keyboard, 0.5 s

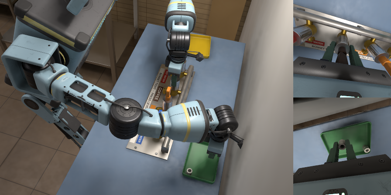R 245 965 532, 0 100 0, -32 0 -95, 19. L 124 909 843, 0 100 0, -28 0 -96, 38. Base. Camera 1033, 0 77 63, 100 0 0

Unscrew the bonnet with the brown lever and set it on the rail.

R> x10 L> q57 x9
